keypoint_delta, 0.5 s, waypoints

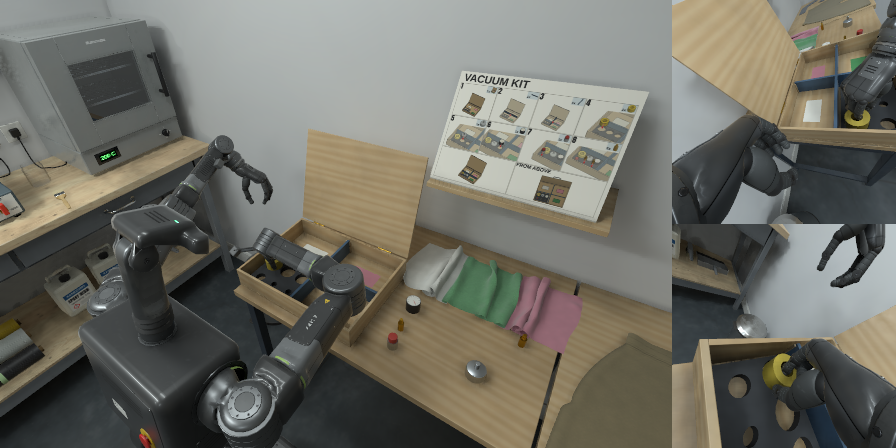R -258 853 919, 2 100 8, -16 -7 98, 1, tips 17 36 124, 18 59 126, 6 45 63, -10 43 56, -22 42 51. L -325 726 1121, -1 98 -18, -100 -1 1, 31, tips 15 -23 124, 21 -70 125, 4 -70 125, -12 -70 121, -27 -72 109. Base. Camera 903, -3 60 80, 100 6 0

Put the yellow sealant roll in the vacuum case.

R500510500498500504500501495t502519493i502479491r500500500l501499501 L500500500496499500505500500t500501500i500500500r500500500l500500500
